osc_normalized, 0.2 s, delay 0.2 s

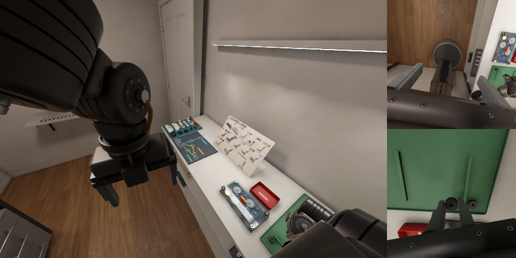R 161 -526 75, -1 -1 -100, -42 91 0, 25. L 316 -1 537, 0 0 -100, 0 -100 0, 110. Base. Head -23 34. Camera 132 -34 799, 76 -32 -57, -39 -92 0

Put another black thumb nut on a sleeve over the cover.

[0.181, 0.226, 0.000, 0.008, 0.010, 0.210, 1.00, 0.000, 0.000, 0.000, 0.000, 0.000, 0.000, -1.00, 0.000, 0.000, 0.000, 0.000, 0.000]
